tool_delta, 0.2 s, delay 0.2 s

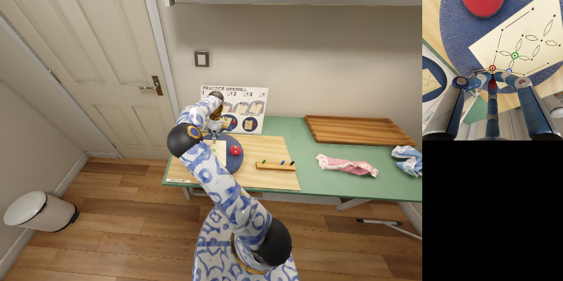R 20 626 549, 0 100 0, -91 0 -41, 8, tips 0 -11 146, 10 5 147, -11 6 146. Base. Head 0 50. Camera 1540, 0 77 64, 100 0 0

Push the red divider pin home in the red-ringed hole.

R501501504500500500492t500506497i493497497m506495497 B500500500 E499500
